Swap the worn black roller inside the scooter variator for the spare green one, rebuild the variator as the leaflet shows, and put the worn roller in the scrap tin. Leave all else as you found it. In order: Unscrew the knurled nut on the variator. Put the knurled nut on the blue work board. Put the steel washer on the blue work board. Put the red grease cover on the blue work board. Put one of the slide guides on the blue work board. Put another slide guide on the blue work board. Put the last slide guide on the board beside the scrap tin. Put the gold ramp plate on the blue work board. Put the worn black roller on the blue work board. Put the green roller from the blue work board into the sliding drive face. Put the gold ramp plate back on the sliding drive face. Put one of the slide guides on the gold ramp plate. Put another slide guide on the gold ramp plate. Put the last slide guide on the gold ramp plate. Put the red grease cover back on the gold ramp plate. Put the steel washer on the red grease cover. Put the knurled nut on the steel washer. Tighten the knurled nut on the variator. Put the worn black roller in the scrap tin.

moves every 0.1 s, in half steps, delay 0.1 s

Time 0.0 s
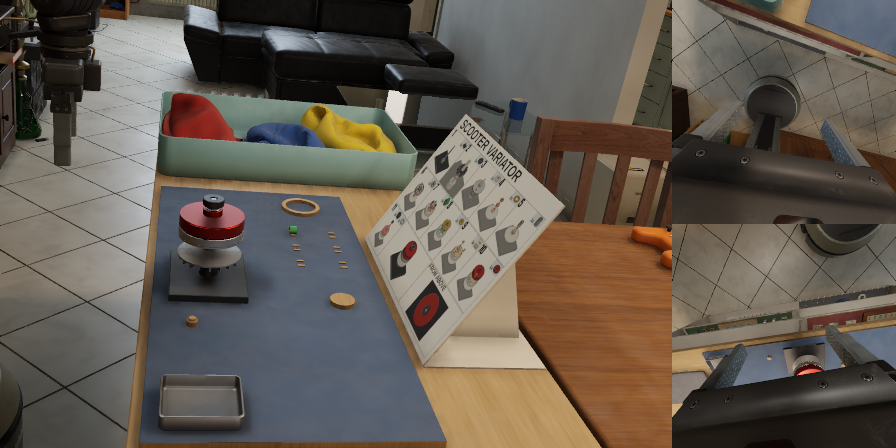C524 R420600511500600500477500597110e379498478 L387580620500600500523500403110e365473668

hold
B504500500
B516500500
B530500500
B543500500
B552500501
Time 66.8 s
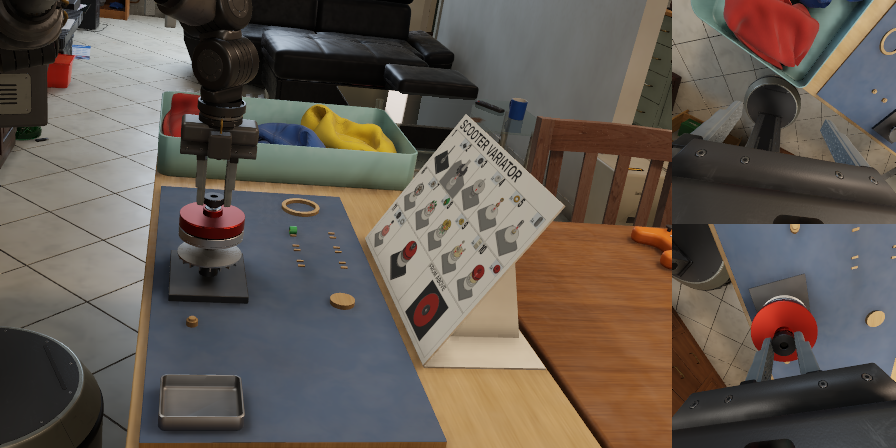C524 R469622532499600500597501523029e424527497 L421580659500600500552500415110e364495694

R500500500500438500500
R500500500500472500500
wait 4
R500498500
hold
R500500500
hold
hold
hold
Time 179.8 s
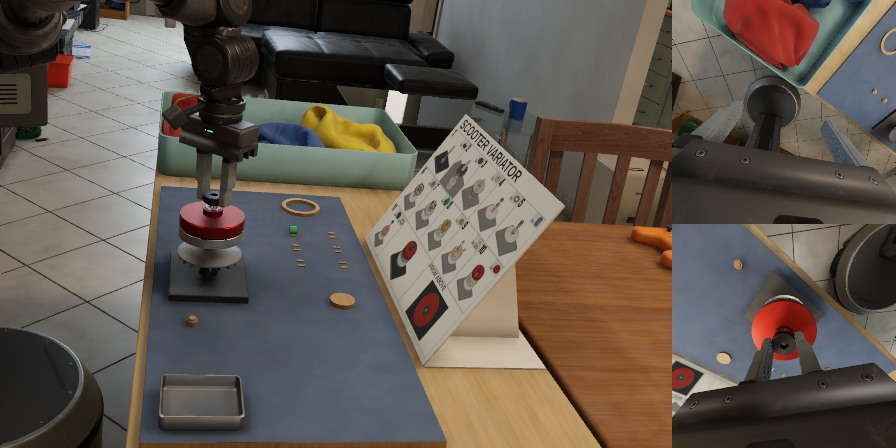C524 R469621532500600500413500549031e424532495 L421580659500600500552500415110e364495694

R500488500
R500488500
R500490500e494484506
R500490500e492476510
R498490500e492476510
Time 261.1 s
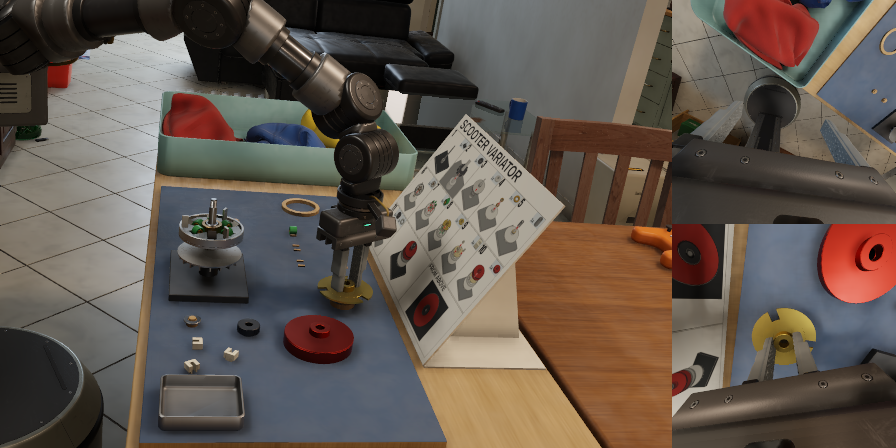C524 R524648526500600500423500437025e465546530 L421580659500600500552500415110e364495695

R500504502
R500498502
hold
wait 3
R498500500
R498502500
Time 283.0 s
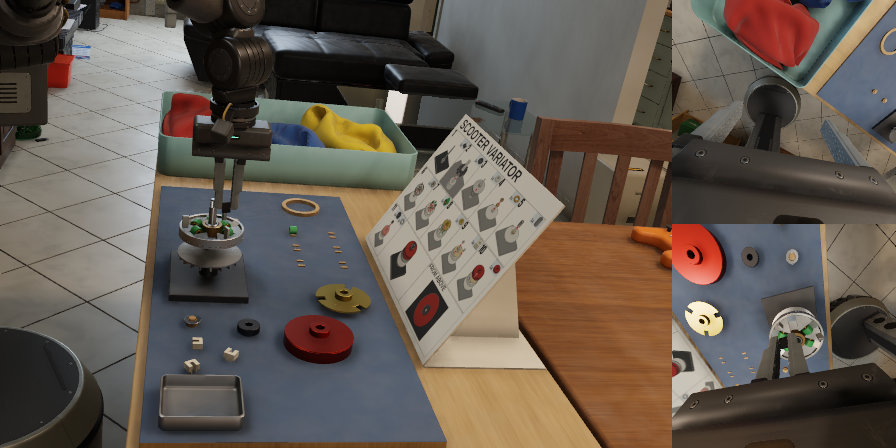C524 R476619525500600501401500484012e424523500 L421580659500600500552500415110e365495694

R546484533
R547494543
R551502549
R553506553
R553508555
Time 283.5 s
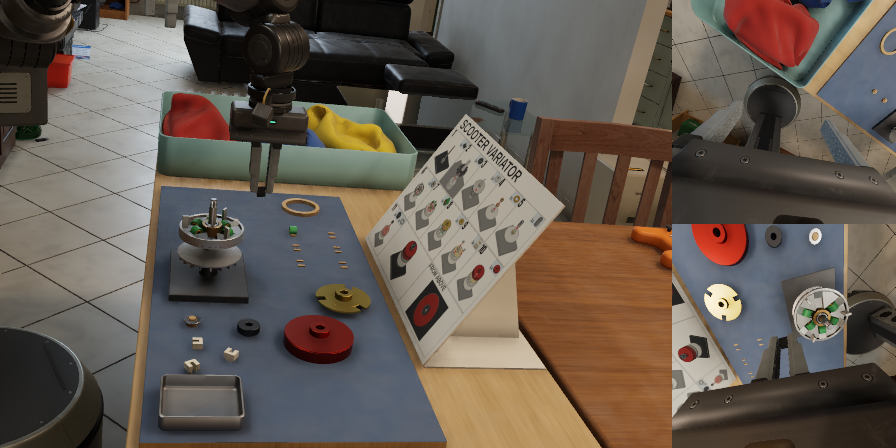C524 R488615535500600500401500484012e436521510 L421580659500600500552500415110e365495694

R553508555
R551514553
R549522551
R539538544
R526552534
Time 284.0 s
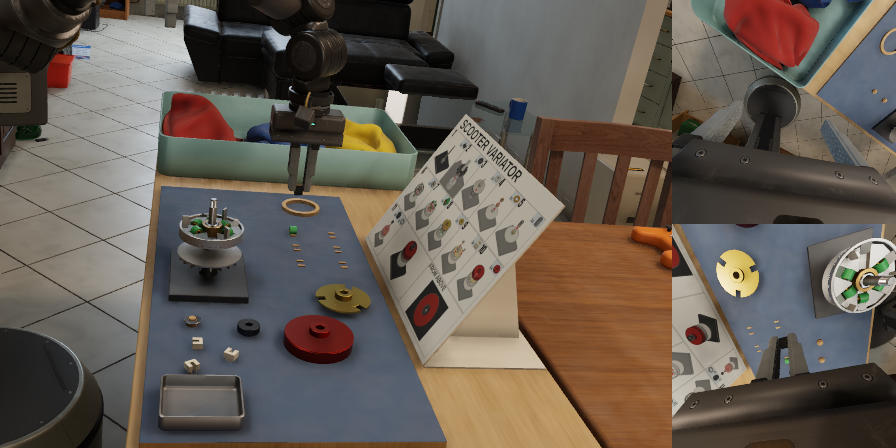C524 R502619549499600500401500484012e450523524 L421580659500600500552500415110e365495694

R514562520
R506564510
R502562504
R500558500
R496552500
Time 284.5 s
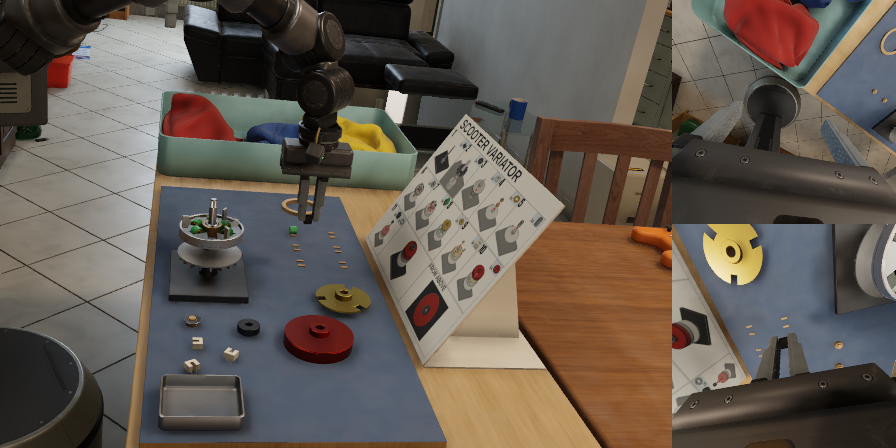C524 R506635554500600500401500484012e458532529 L421580659500600500552500415110e365495694

R498548502
R500540500
R500532500
R500522500
R500514500
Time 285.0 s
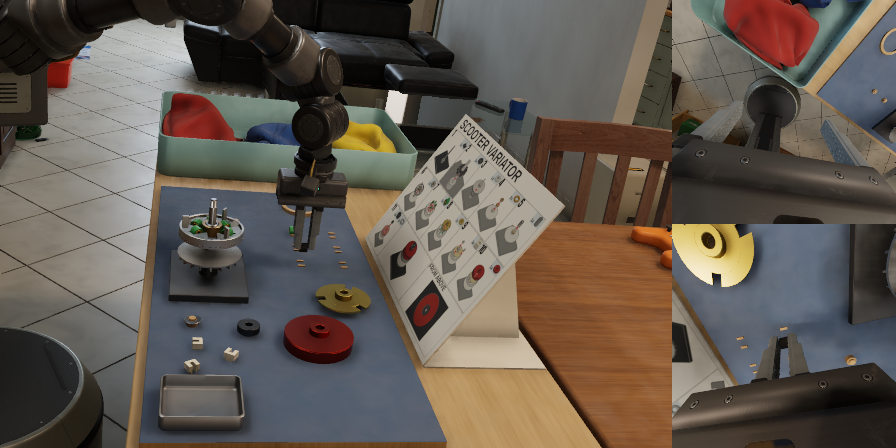C524 R506647554500600501401500484012e462539529 L421580659500600500552500415110e364495695

R498508500
R498506500
hold
R500502500
hold
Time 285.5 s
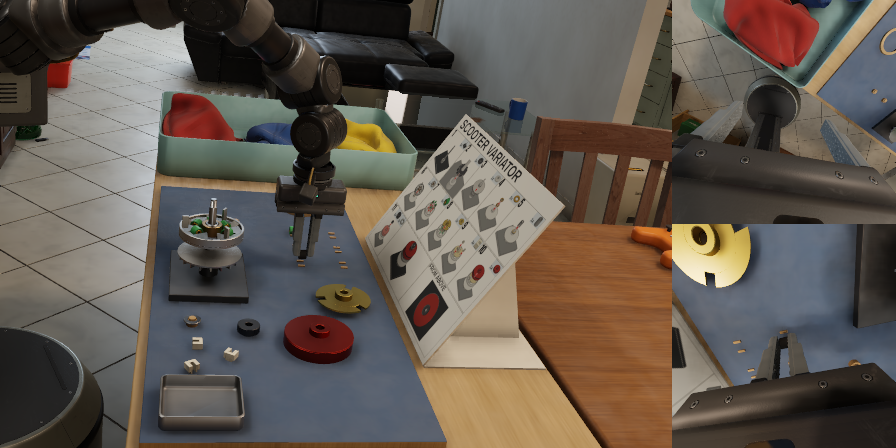C524 R506650554500600501401500484012e463540529 L421580659500600500552500415110e365495695

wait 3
R500500500
R500502500
R500504500
hold
R500502500
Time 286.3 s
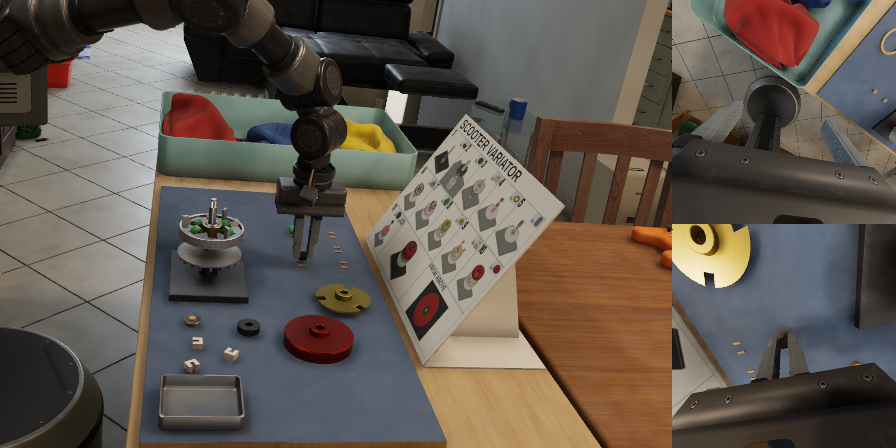C524 R506650554500600501401500484012e463541530 L421580659500600500552500415110e365495694

R500502500
R500502500
R500502500
R500504502
hold
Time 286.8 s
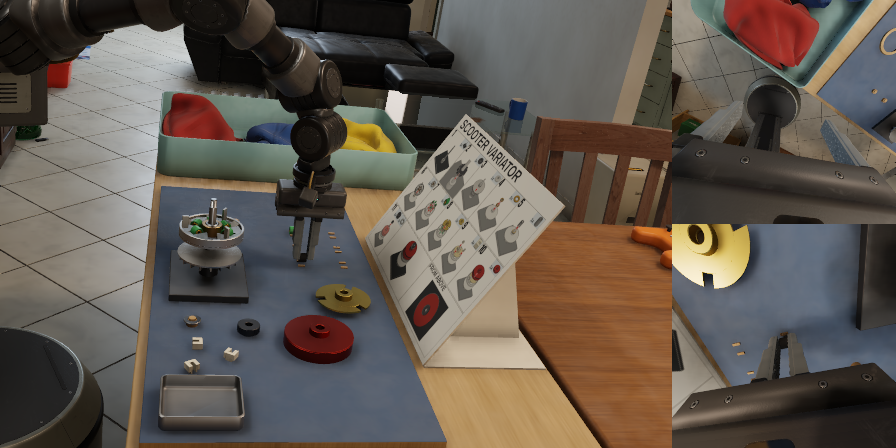C524 R506651554500600501401500484012e464541530 L421580659500600500552500415110e365495694

R500502500
R500504500
hold
R500502500
hold
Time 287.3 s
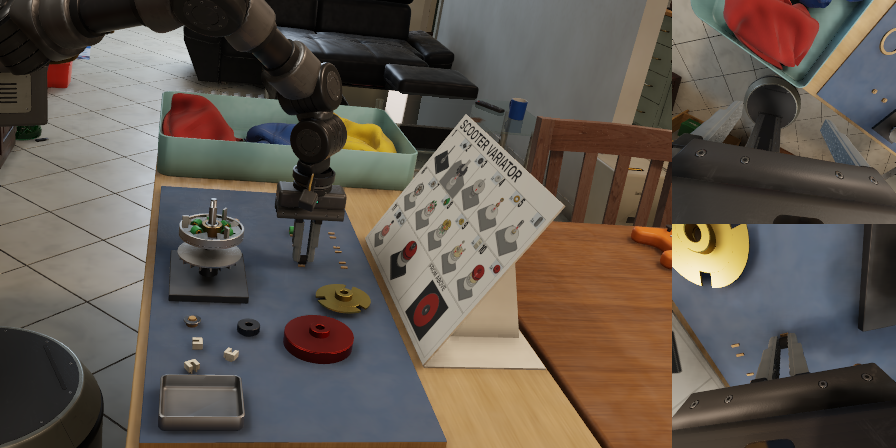C524 R506652554500600501401500484012e464542530 L421580659500600500552500415110e365495694

R498502500
R498504500
R500500500
hold
R500500500
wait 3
R498500500500500500514
hold
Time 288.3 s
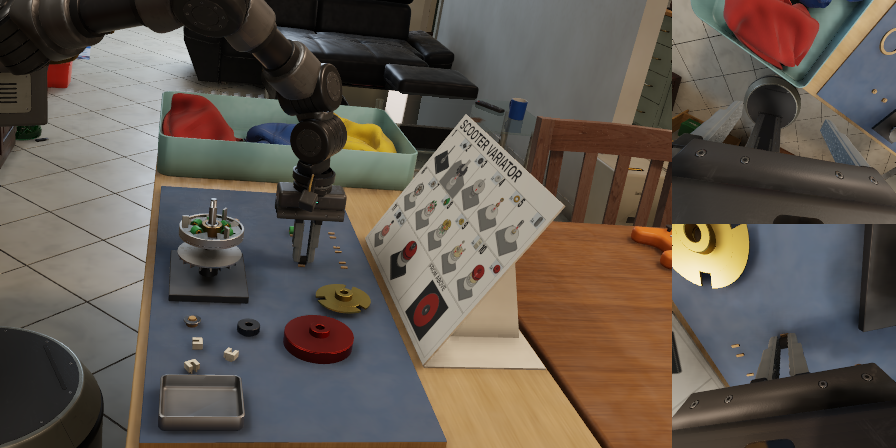C524 R506652554500600501401500484012e464542530 L421580659500600500552500415110e365495694

hold
hold
hold
hold
R500484500
R500470502
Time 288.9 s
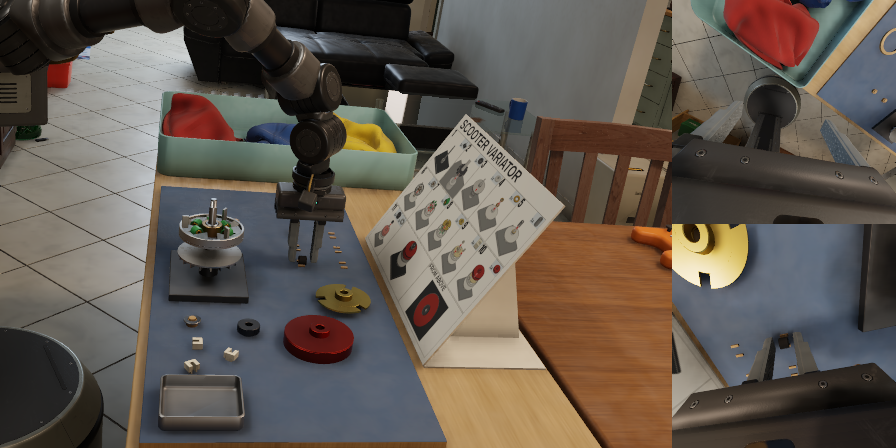C524 R506652554500600501401500484026e464542530 L421580659500600500552500415110e365495694

R496462512
R492464524
R491476544
R489490562
R489498568
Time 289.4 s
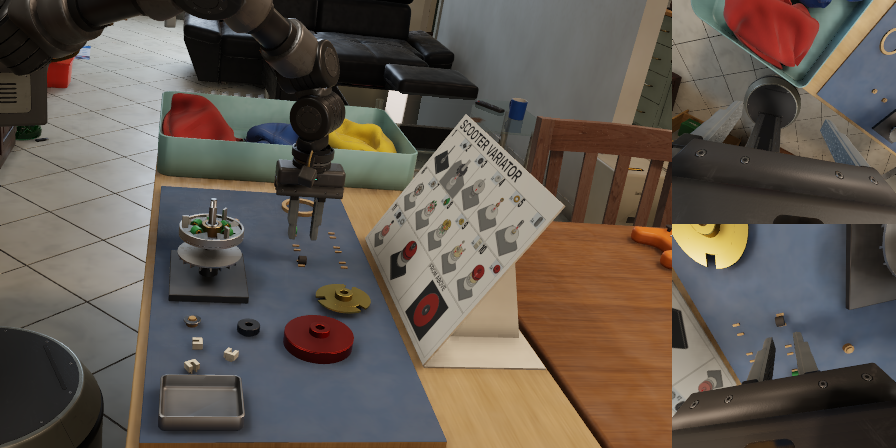C524 R505644561500600501401500484026e462537531 L421580659500600500552500415110e365495694

R487500568
R487500566
R489500564
R491510554500498500500
R493520540
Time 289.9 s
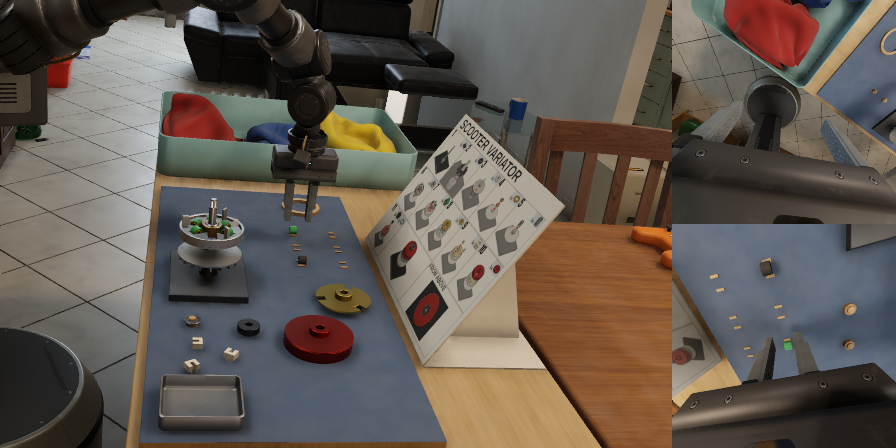C524 R502644579500600500401500484026e466535543 L421580659500600500552500415110e365495694

R496528524
R500530508
R500524502
R500514502
R500506502
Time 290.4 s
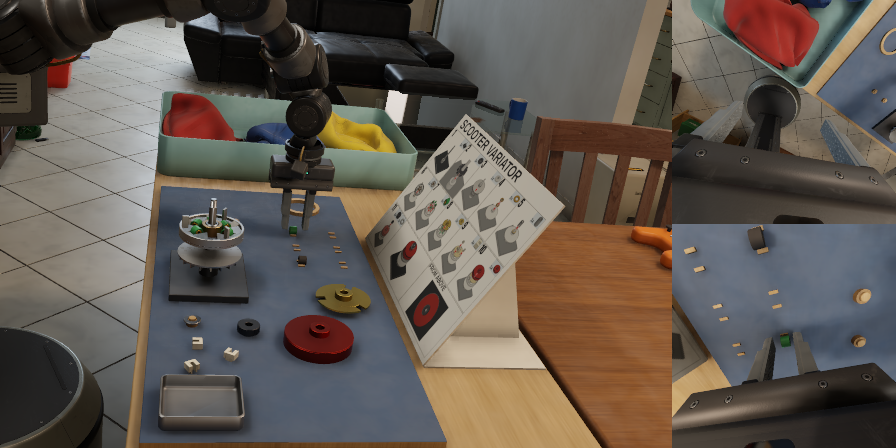C524 R501651584500600500401500483026e469539549 L421580659500600500552500415110e365495694

R500504500
hold
R500502500
hold
hold
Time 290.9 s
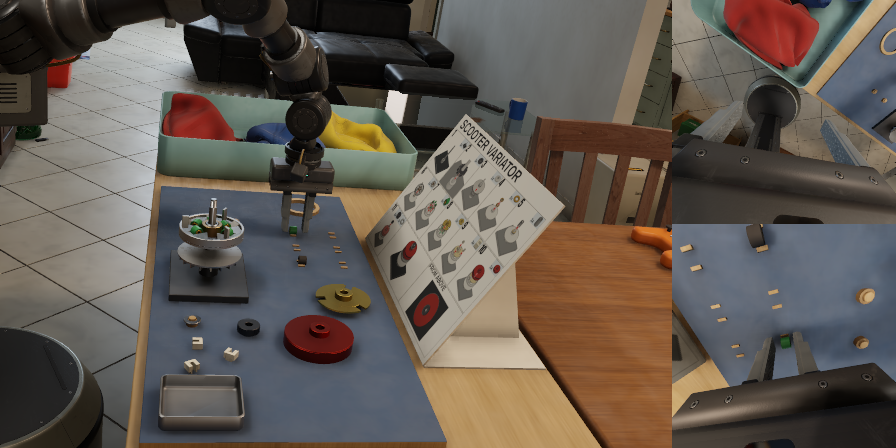C524 R501652584500600500401500483026e470540549 L421580659500600500552500415110e365495695

hold
R498498500500500500495
R496498498
hold
R498500500500500500495
R500500500
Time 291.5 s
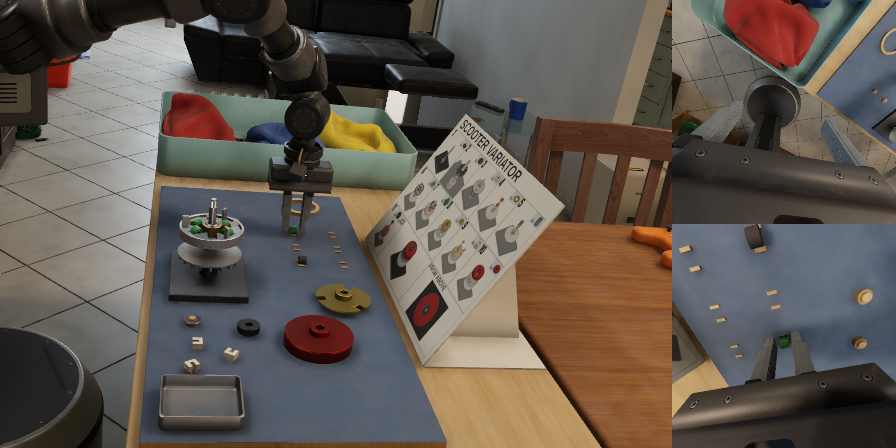C524 R501652584500600500401500483016e470540548 L421580659500600500552500415110e365495695

R500500500500500500495
hold
R500498500500500500497
hold
R500500500500500500497
R500500500500500500497
R500500500500500500497
R500500500500500500497
R498500500500500500497
R498498500500500500497
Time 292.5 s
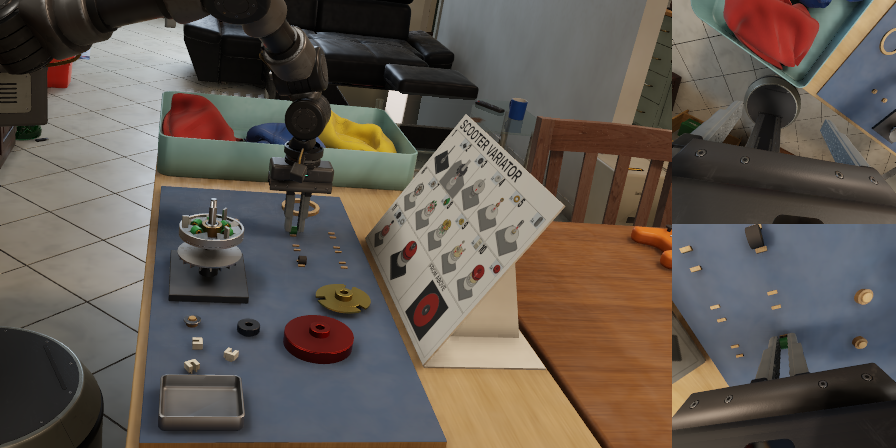C524 R501652584500600501401500483012e470540548 L421580659500600500552500415110e365495694

R500486500500500500497
R500472500500500500497
R498462500500500500497
R498456502500500500497
R500450502500500500497
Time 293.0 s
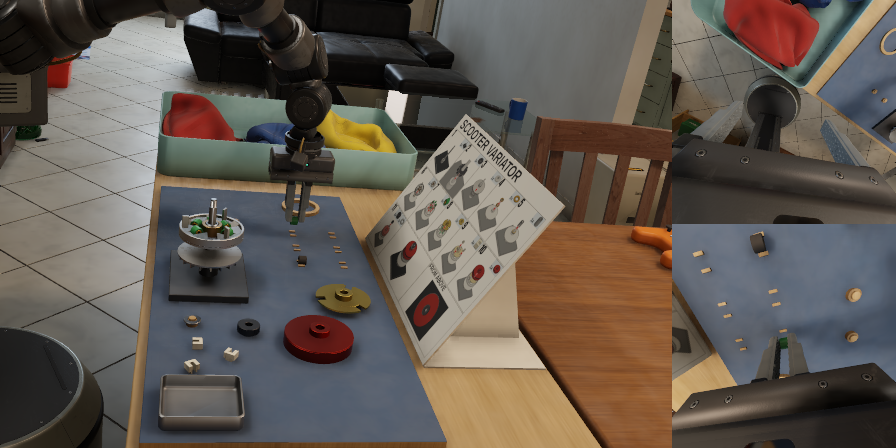C524 R501646584500600501401500483012e468537547 L421580659500600500552500415110e365495694

R500446500500500500497
R500444498500500500497
R500440496498500500497e484480482
R498434494498500500497
R498434486500500500497
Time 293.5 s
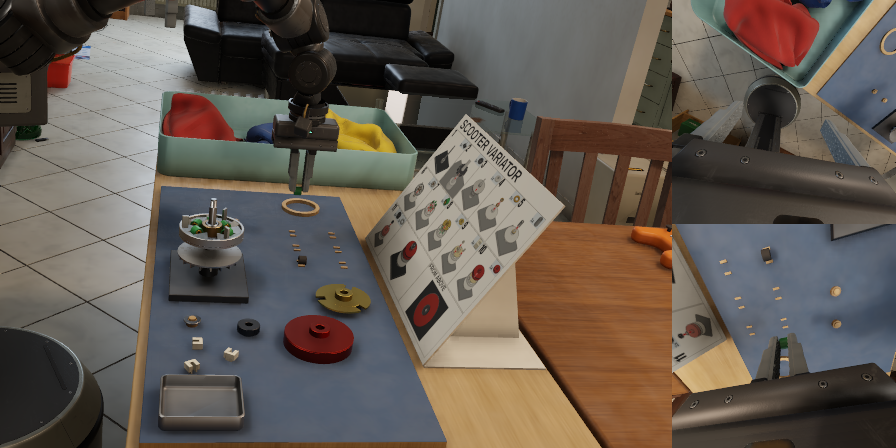C524 R501630583500600500401500483012e463529544 L421580659500600500552500415110e365495694

R492440470500500500497
R483452450500500500497
R479468434500500500497
R477482428500500502497
R475488424498500502497
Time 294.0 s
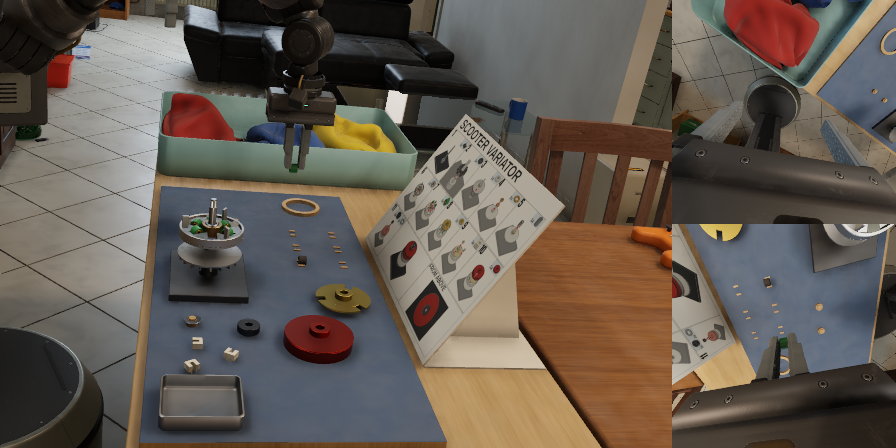C524 R497617571501600501401501483012e455522533 L421580659500600500552500415110e365495695

R475486426498500500497
R475484426500500500497
R475486424500500500497
R473488426498500500497e457502449
R471490428498500500497
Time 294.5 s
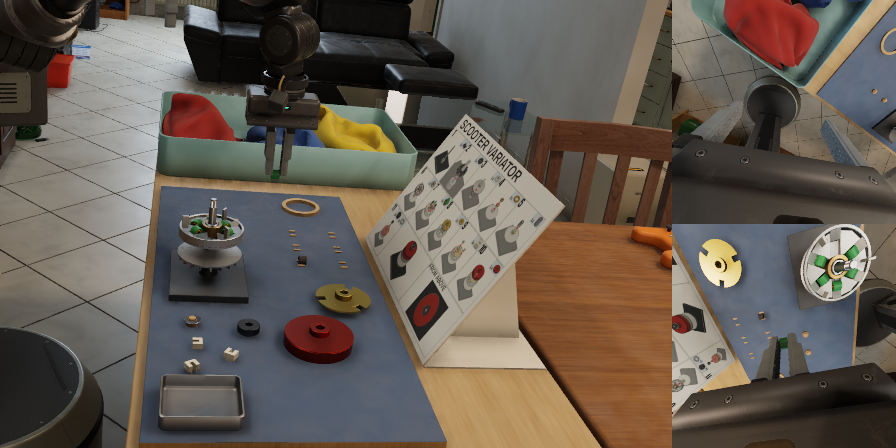C524 R490614551500600501401501483012e444524516 L421580659500600500552500415110e365495695

R467490432498500500497
R463492436500500502497
R457496441500500502497e449498461
R455498445498500500497
R455498451498500500505e450492471
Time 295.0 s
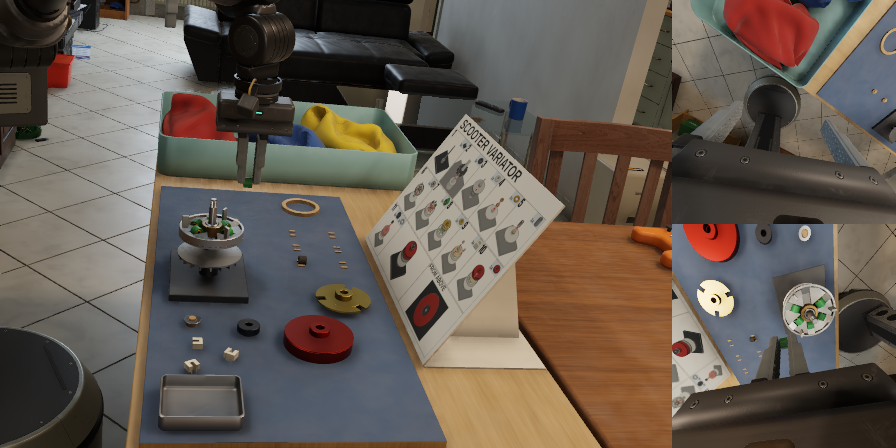C524 R480612534500600501401500483012e431525502 L421580659500600500552500415110e364495695

R457502459e452484483
R464514464
R472526472
R486536484
R496540496
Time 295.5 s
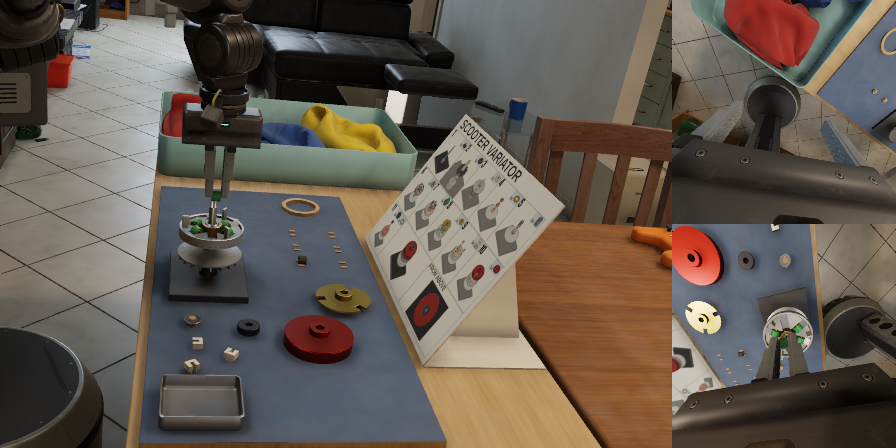C524 R471616524500600501401500483012e419525496 L421580659500600500552500415110e364495695

R500536502
R498532502
R498522502
R500516502
R500510502
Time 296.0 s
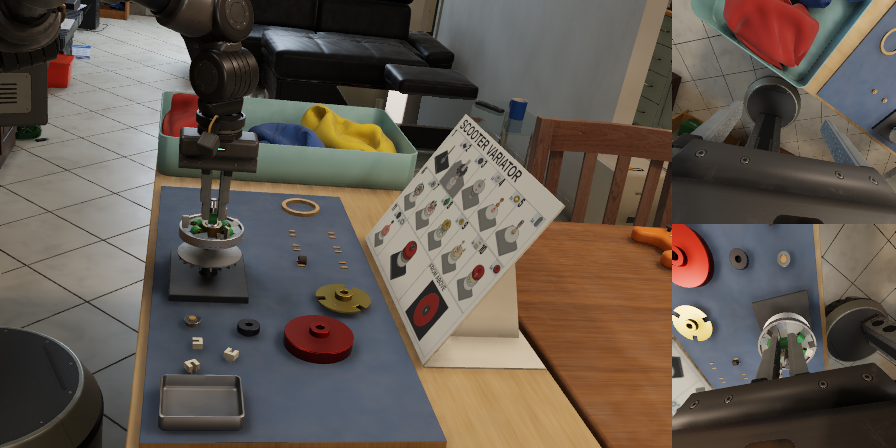C524 R470625524500600500401500483012e422530494 L421580659500600500552500415110e364495694

R502508500
R502504500
R500502500
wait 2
R500500500
hold
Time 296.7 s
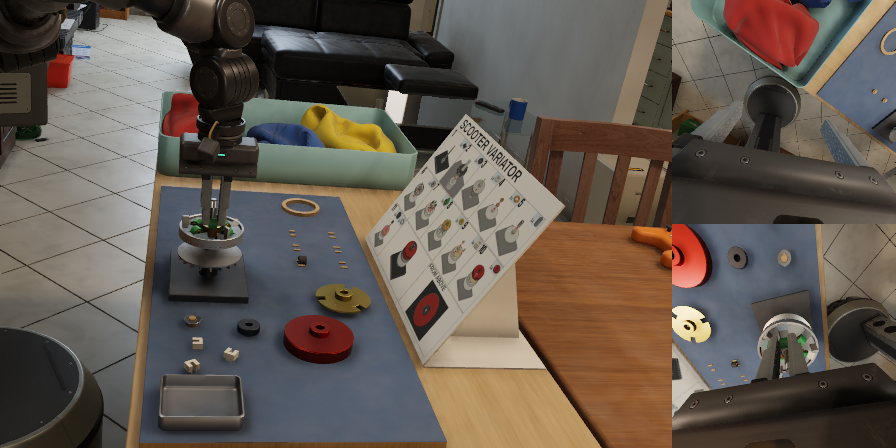C524 R471626524500600501401500483012e423532493 L421580659500600500552500415110e364495694

hold
R498500500
R498502500
R498504500
R498506500
R500506500
R500506500
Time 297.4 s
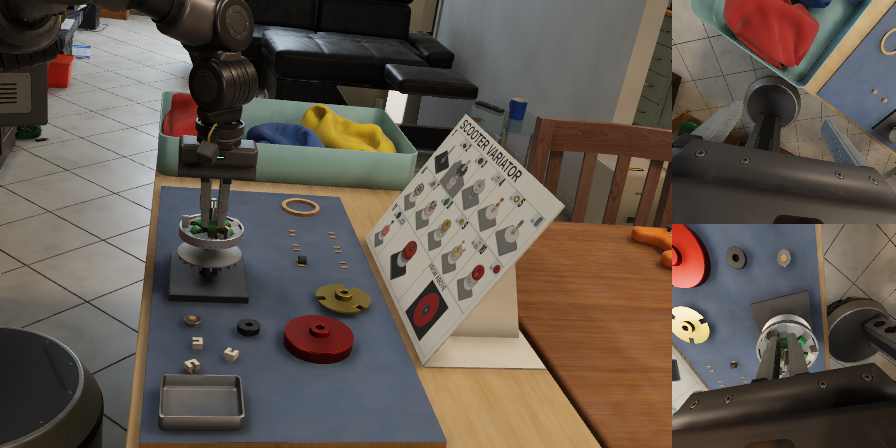C524 R470627524500600501401500483012e423532493 L421580659500600500552500415110e364495694

R500504500
R500504500
R500504500
hold
R500502502
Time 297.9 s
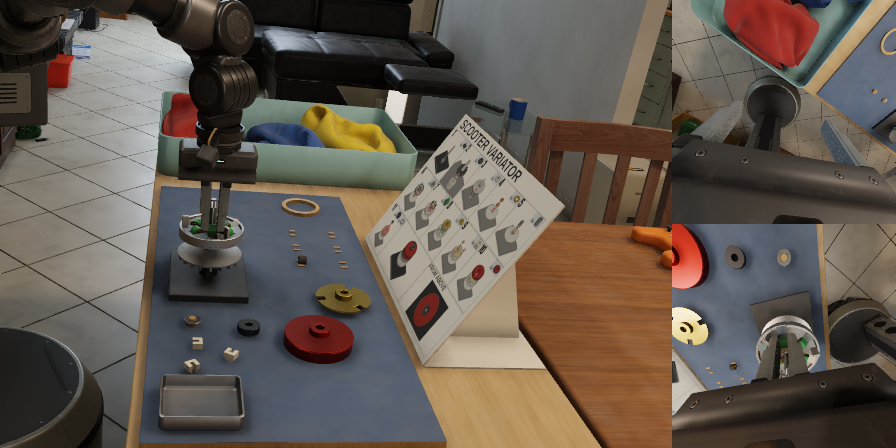C524 R470629524500600501401500483012e423533493 L421580659500600500552500415110e364495694

R500502502
R500504500
hold
R500502500
R500504500
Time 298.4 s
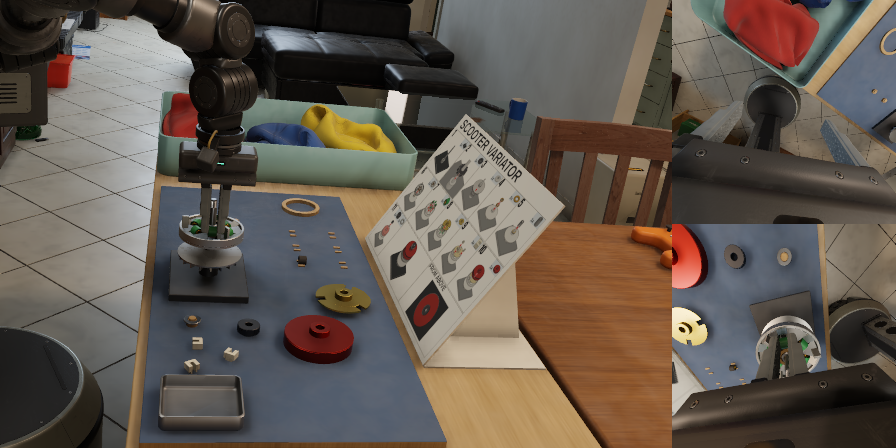C524 R471630524500600501401500483012e424534493 L421580659500600500552500415110e364495694

hold
R500502500
R500502500
R500504500
hold
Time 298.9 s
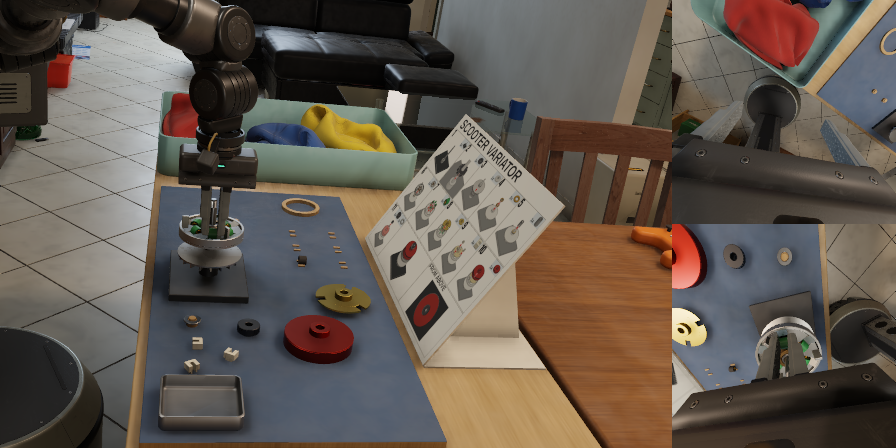C524 R471631524500600501401500483012e424534493 L421580659500600500552500415110e364495694

R500502500
hold
R500502500
R500502500
R500502500
R500502500
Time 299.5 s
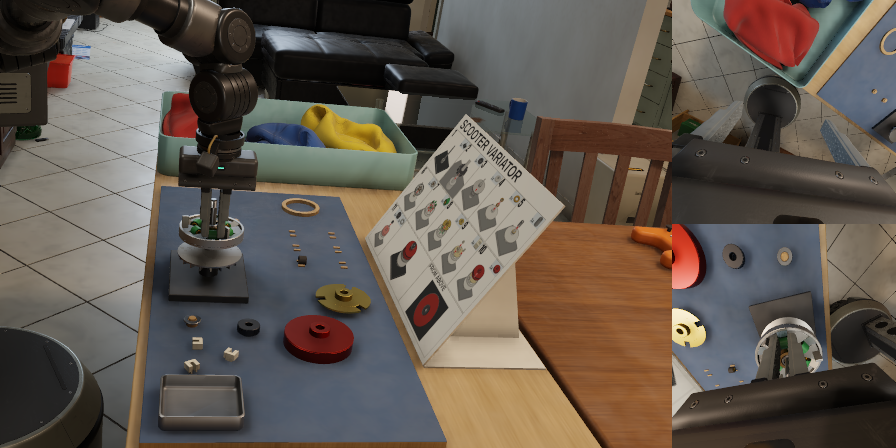C524 R471631524500600501401500483012e425535492 L421580659500600500552500415110e364495694

R500504500
R500500500
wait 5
R500500500500500500514
R498500500500500500503
hold
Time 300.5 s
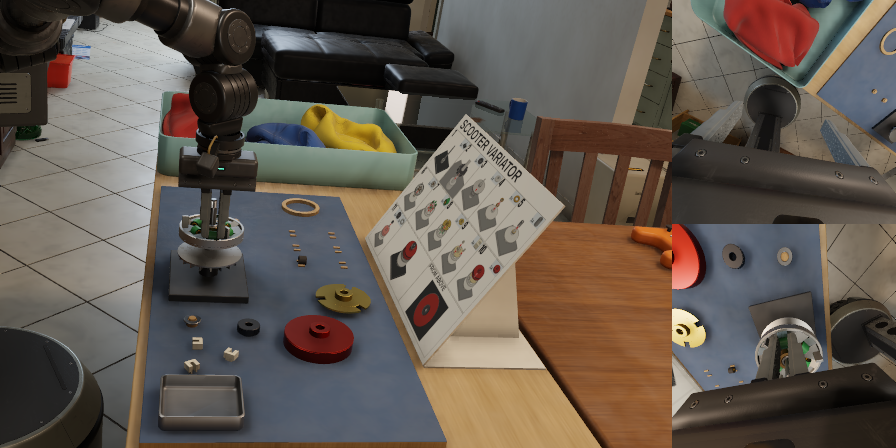C524 R471631524500600501401500483012e425535492 L421580659500600500552500415110e364495694

R498500500
hold
hold
hold
hold
R498498500
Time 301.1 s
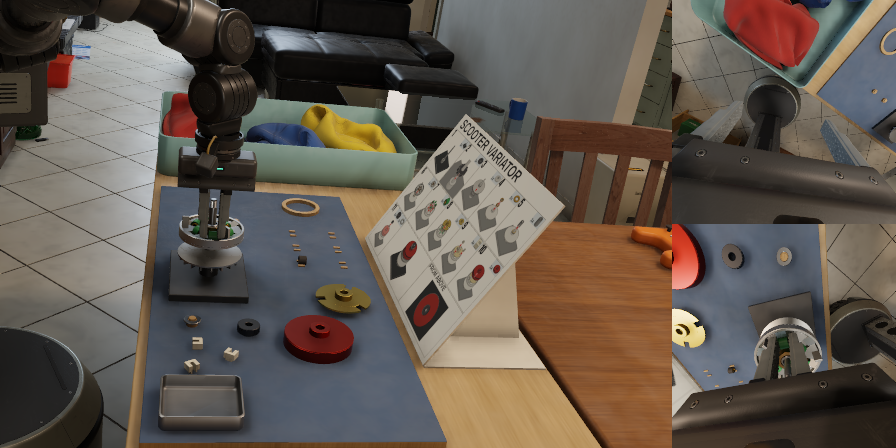C524 R470631524500600501401500483015e424535492 L421580659500600500552500415110e364495694

R498494502
R498492502
R500490500
R500490500
R500490500
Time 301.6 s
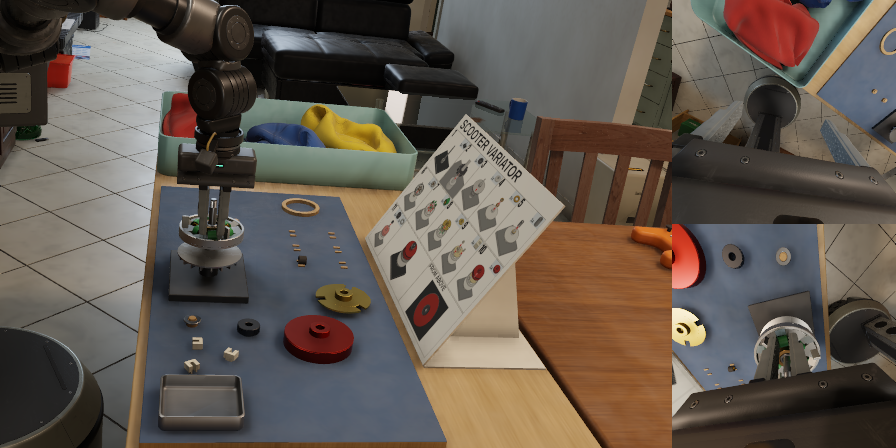C524 R470630524500600501401500483015e424534493 L421580659500600500552500415110e364495694

R498490500
R498492500
R500492500
R502492500
R502490500
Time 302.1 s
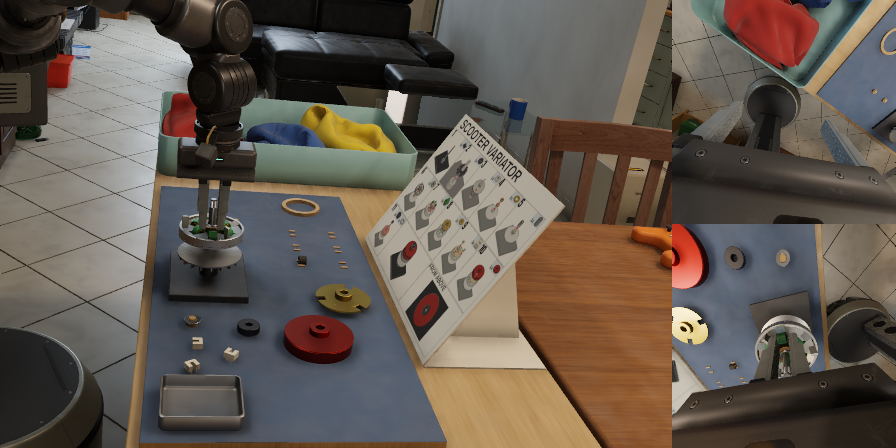C524 R470628524500600501401500483015e423533493 L421580659500600500552500415110e364495694

R500492500
R498494500
hold
hold
hold
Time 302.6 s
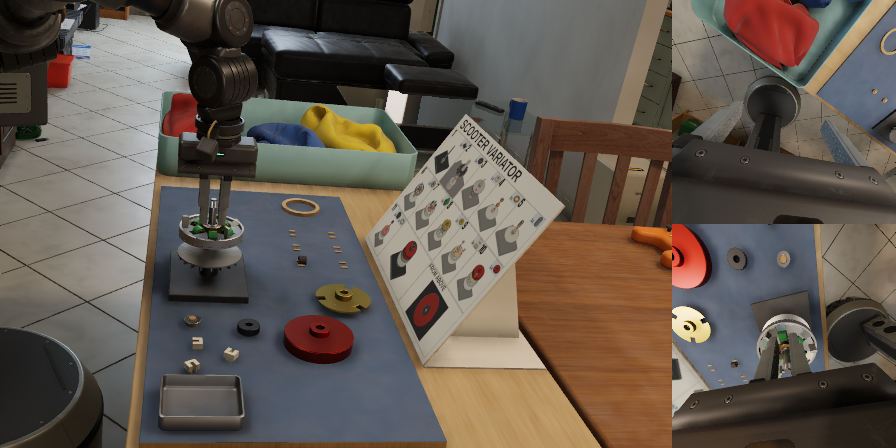C524 R470626524500600501401500483015e422532493 L421580659500600500552500415110e364495694

R506488500
R512474500
R516466500
R520464500500498500505
R532468500500492500500
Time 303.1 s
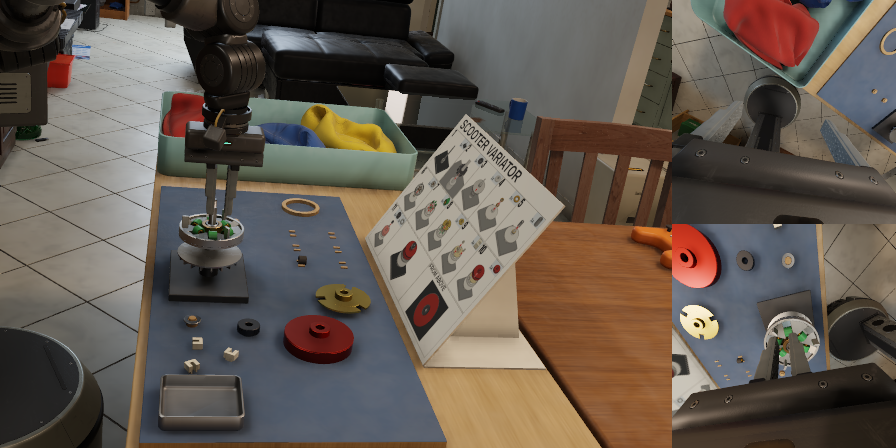C524 R473621524500600501401500483015e422529495 L421580659500600500552500415110e364495694

R546476501500488500507
R558488501500486500500
R562498503500484500505
R568504505500484498500
R570506505500484498504
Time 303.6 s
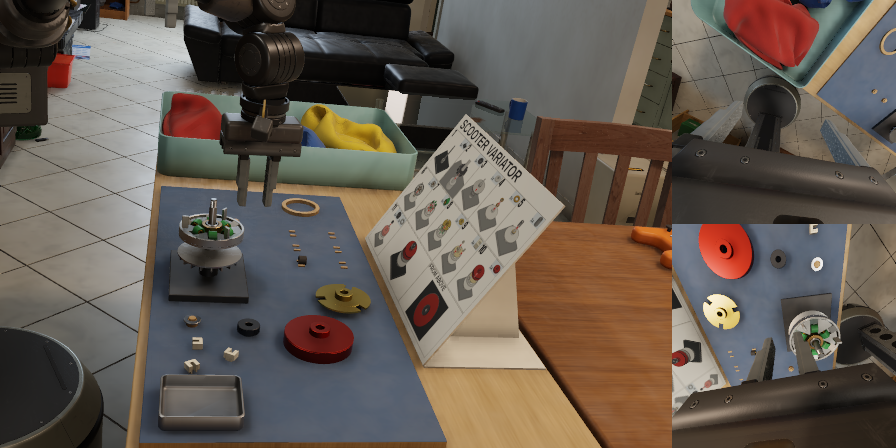C524 R487617524499600501404500471027e430527501 L421580659500600500552500415110e364495694

R572506503500486500500
R574508505500486500505
R574508505500486498500
R574506505500486498504
R574510503500484498500
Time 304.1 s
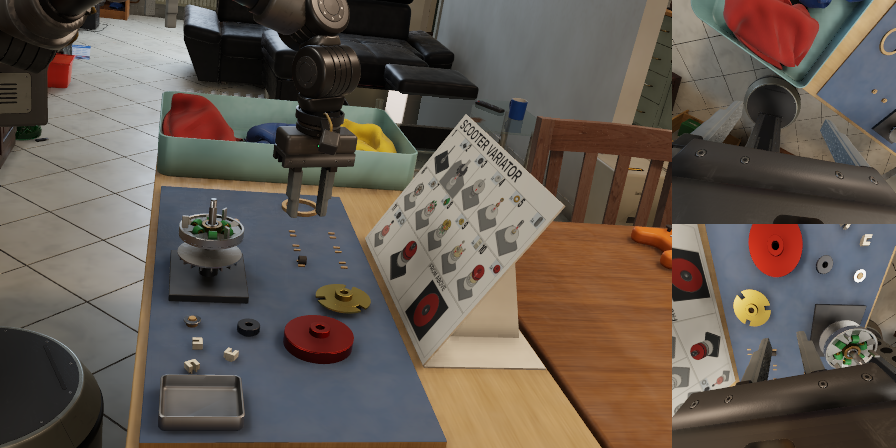C524 R507619525499600501409500458040e446528514 L421580659500600500552500415110e364495694

R572520503500484498500
R560534501500486498500
R546548499500486498500
R530558502500486498500
R514562504500484498500
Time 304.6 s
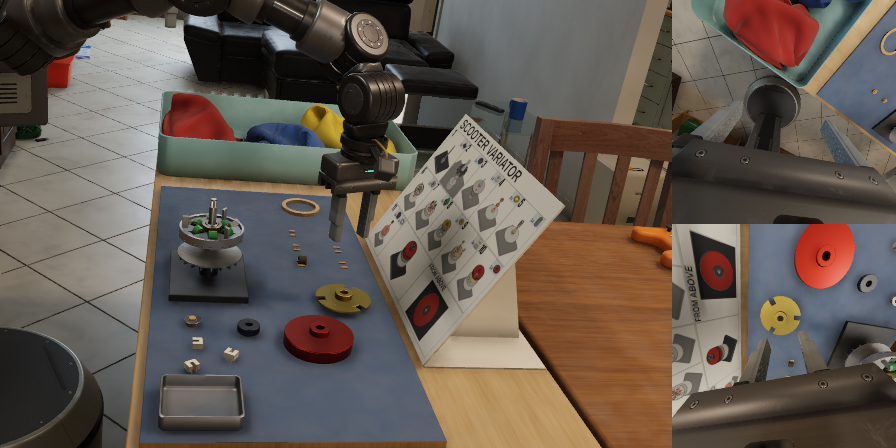C524 R523628525499600500416500445040e460535528 L421580659500600500552500415110e364495694

R504560504500484498500
R500556502500486498500
R498550500
R500544498
R500538498500500500500
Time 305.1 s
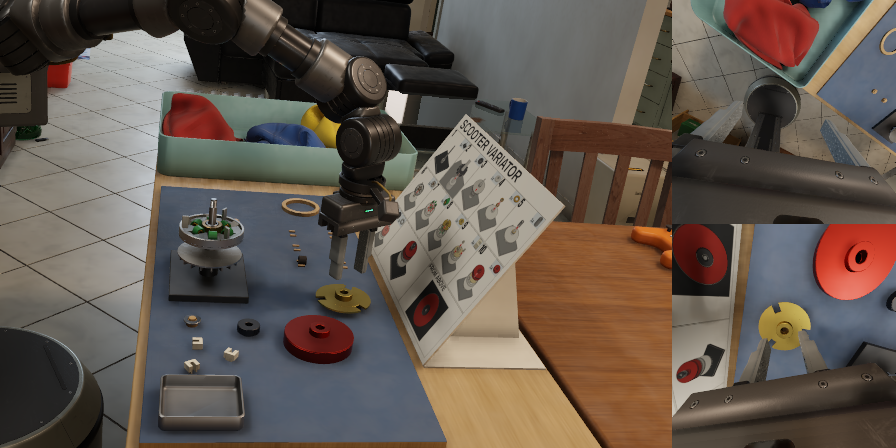C524 R524643526500600500423500437040e464544528 L421580659500600500552500415110e364495694

R500532500
R500524502
R498518502
R498512500
R498510500
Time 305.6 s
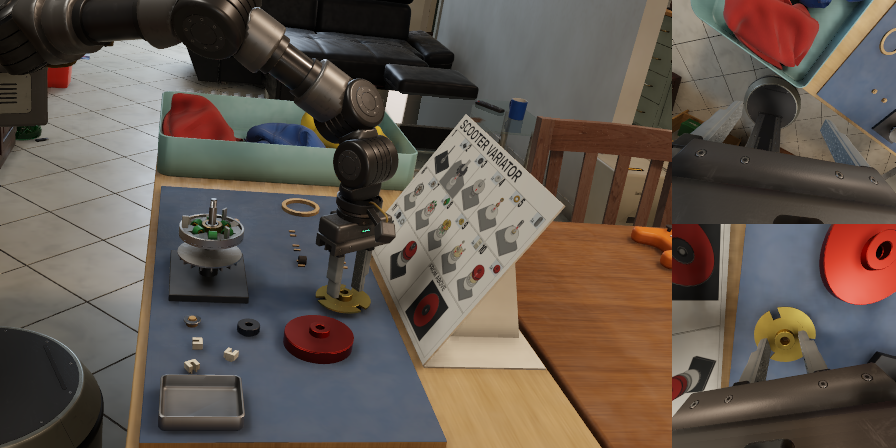C524 R524650526500600500423500437040e466549528 L421580659500600500552500415110e364495694

R500506500
hold
R500500500
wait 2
R500502502500498500496
hold
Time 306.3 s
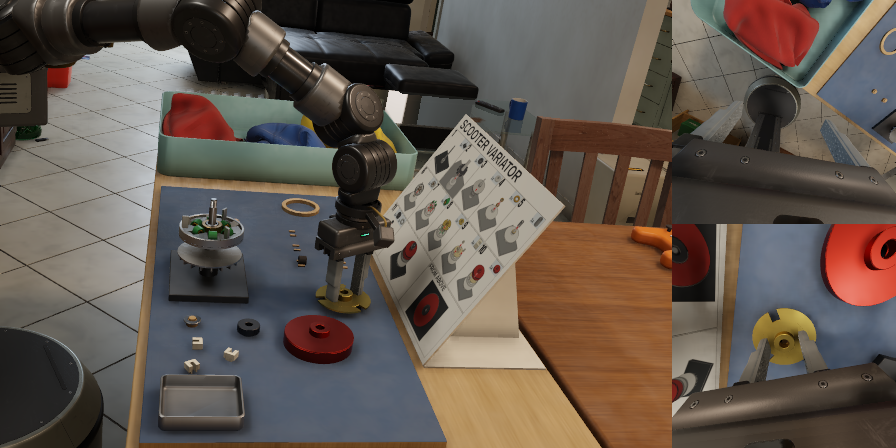C524 R524652526500600500423500437040e466550528 L421580659500600500552500415110e364495694

R500502502500500500500
R500500500
R500500500500500500496
hold
R500500500500500500496
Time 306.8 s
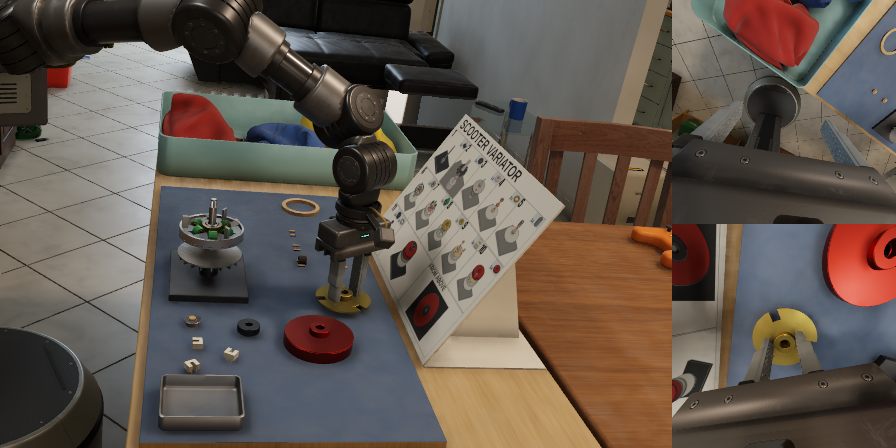C524 R524652526500600500423500436032e466550528 L421580659500600500552500415110e364495694

hold
R500498500500500500496
hold
R500498500500500500496
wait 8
R498498502
hold
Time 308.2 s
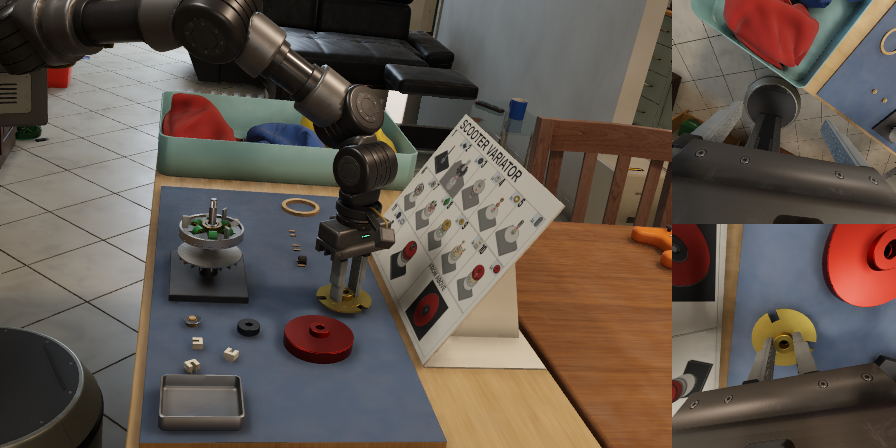C524 R524652526500600500423500436025e466550528 L421580659500600500552500415110e364495694

hold
hold
R500484498
R500470498
R500460500
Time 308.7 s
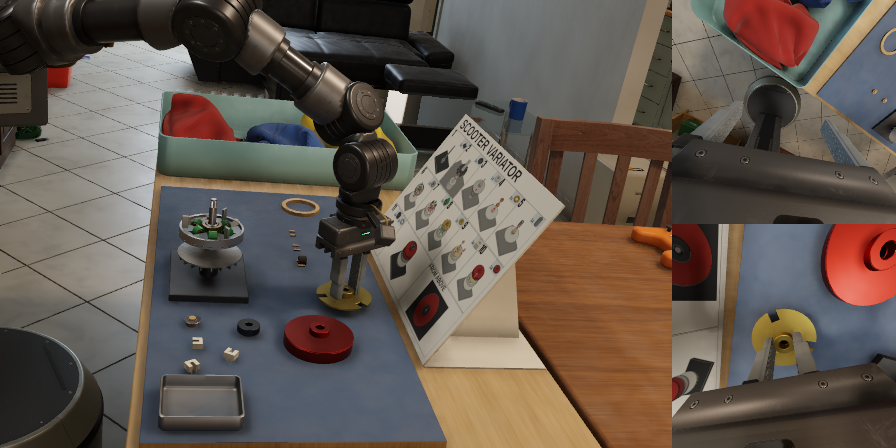C524 R524650526500600501423500436025e466549528 L421580659500600500552500415110e364495694

R498454500
R498448500
R498444500
R498438502
R498432500
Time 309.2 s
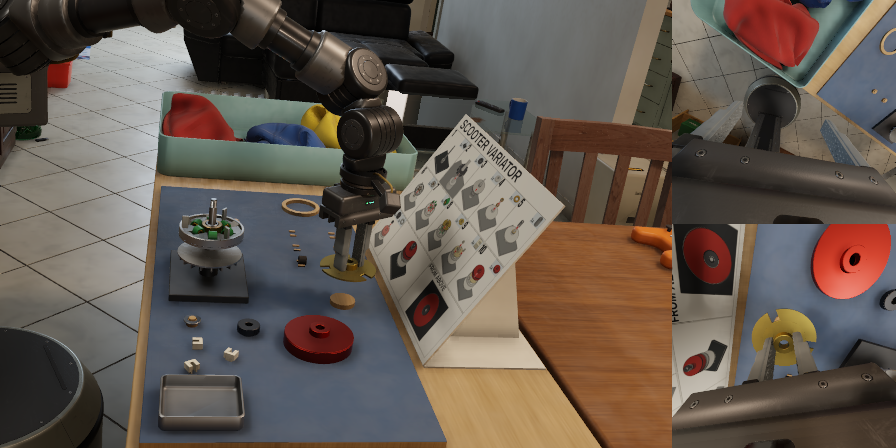C524 R524637526500600501423500436025e463542528 L421580659500600500552500415110e364495694

R498428498500502500500
R496428498
R482430502500504500500
R466438504
R446454507500504500500
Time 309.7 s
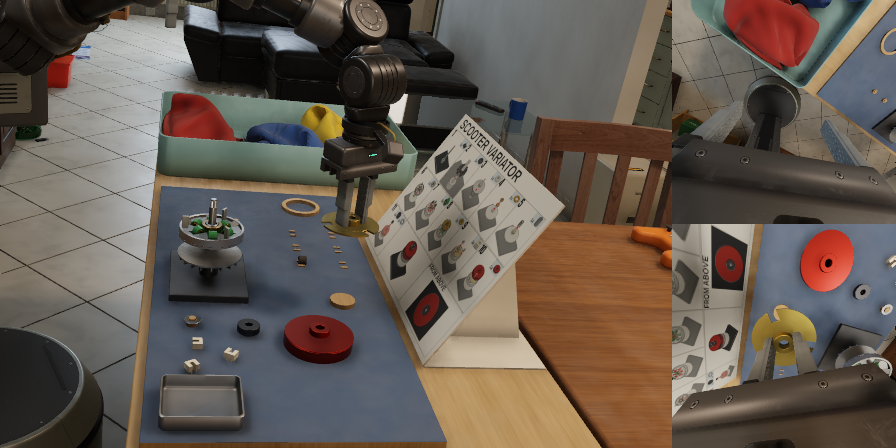C524 R521618526500600501422501438025e458531529 L421580659500600500552500415110e364495694

R432470509500504502500
R424482509500504502500
R422490509500504502500
R422494509500504500500
R422496509500504500500
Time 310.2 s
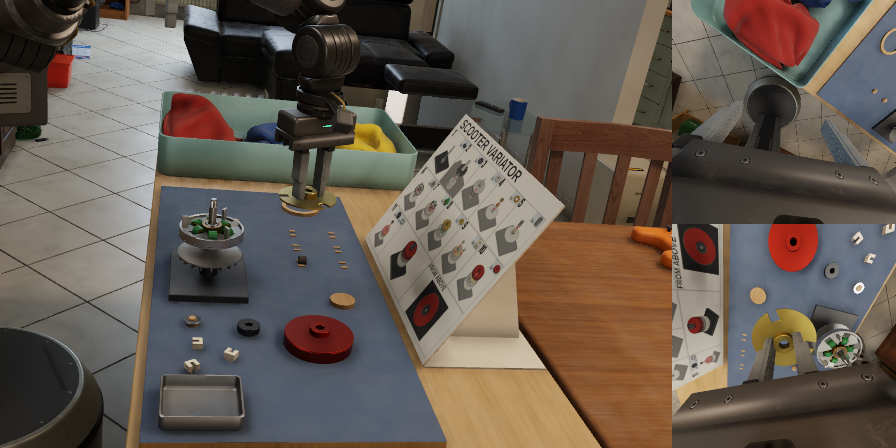C524 R503612528501600501419501441025e444522518 L421580659500600500552500415110e365495694

R424496507500504502500
R426494505500504502500
R430492507500504502500
R432492507500504502500
R438494507
